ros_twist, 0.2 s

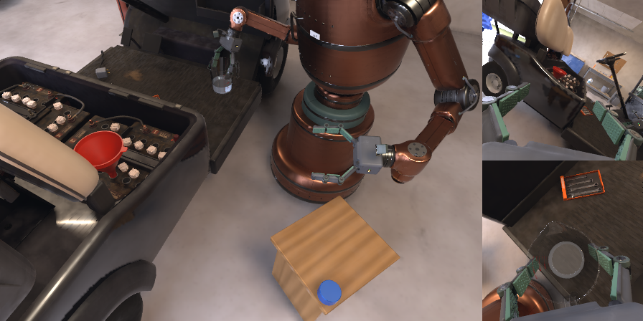R 426 -377 216, 41 9 -91, 21 -98 0, 116. L 404 402 439, 86 -50 -9, -47 -85 25, 138. Camera 801 853 1091, -23 -59 -78, -93 36 0

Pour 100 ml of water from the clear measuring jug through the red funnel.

right_twist: {linear: {x: 0.057, y: 0.021, z: 0.051}, angular: {x: 0.00, y: 0.00, z: 0.00}}
right_gripper: {position: 0.099}
left_twist: {linear: {x: 0.048, y: -0.074, z: 0.009}, angular: {x: 0.04, y: -0.02, z: -0.09}}
left_gripper: {position: 0.138}
